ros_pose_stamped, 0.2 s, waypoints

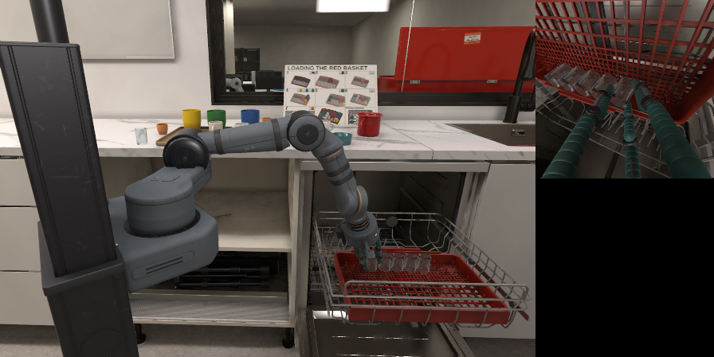R 682 -82 362, 50 7 -86, -85 -11 -51, 42. Base. Camera -114 -624 958, 55 77 -33, 81 -58 0
pose: {position: {x: 0.6822, y: -0.0816, z: 0.3620}, orientation: {x: -0.726, y: 0.636, z: -0.170, w: 0.200}}
gripper: {position: 0.0418}
base: {forward: 0.0000, left: 0.0000, turn_left: 0.000}

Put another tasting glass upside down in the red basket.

pose: {position: {x: 0.6822, y: -0.0816, z: 0.3610}, orientation: {x: -0.726, y: 0.637, z: -0.168, w: 0.197}}
gripper: {position: 0.0568}
